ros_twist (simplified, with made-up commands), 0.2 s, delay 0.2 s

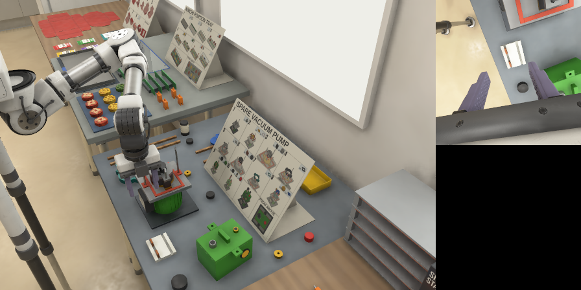R 473 -304 220, 1 0 -100, 100 -7 0, 60. Base. Camera 300 -1105 953, 37 71 -60, 88 -48 -3

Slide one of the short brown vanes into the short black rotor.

twist: {linear: {x: -0.014, y: -0.020, z: -0.203}, angular: {x: 0.00, y: 0.00, z: 0.00}}
gripper: {position: 0.060}
cmd_vel: {linear: {x: 0.000, y: 0.000}, angular: {z: 0.00}}
